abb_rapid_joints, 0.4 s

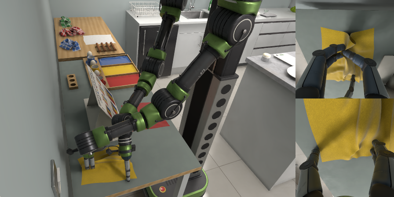R joints -45 30 45 33 -49 123, 472 230 815, 0 -1 -100, -8 -100 1, 126, tips 0 -75 146, 12 74 147, -12 73 147. L joints 5 31 50 39 -89 77, 630 196 847, 0 0 -100, -8 -100 0, 0, tips 0 4 141, 12 -7 144, -12 -8 144. Torso joints 726. Base. Camera 659 824 1685, -34 -73 -60, -93 36 8
T_ROB_R: MoveAbsJ [-44.8,30.0,45.4,33.3,-48.6,123.1], vmax, fine, tool0;
T_ROB_R: g_MoveTo 126.1;
T_ROB_R: Set_thumb [0.0,-74.9,145.8];
T_ROB_R: Set_index [11.5,74.0,146.9];
T_ROB_R: Set_middle [-11.5,72.8,146.6];
T_ROB_L: MoveAbsJ [4.6,30.5,50.2,39.4,-88.6,76.7], vmax, fine, tool0;
T_ROB_L: g_MoveTo 0.0;
T_ROB_L: Set_thumb [0.0,3.8,140.9];
T_ROB_L: Set_index [11.5,-6.8,143.8];
T_ROB_L: Set_middle [-11.5,-7.7,144.5];
Set_torso [725.8];
Set_base [0.0,0.0,0.0];

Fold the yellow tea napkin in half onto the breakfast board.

T_ROB_R: MoveAbsJ [-44.8,28.9,48.3,32.4,-50.2,124.4], vmax, fine, tool0;
T_ROB_R: g_MoveTo 106.7;
T_ROB_R: Set_thumb [0.0,-57.7,150.5];
T_ROB_R: Set_index [11.5,60.2,150.5];
T_ROB_R: Set_middle [-11.5,59.3,150.6];
T_ROB_L: MoveAbsJ [4.6,30.4,50.4,39.4,-88.6,76.9], vmax, fine, tool0;
T_ROB_L: Set_thumb [0.0,-10.3,132.9];
T_ROB_L: Set_index [11.5,5.6,137.8];
T_ROB_L: Set_middle [-11.5,6.6,138.1];
Set_base [0.1,0.0,0.0];
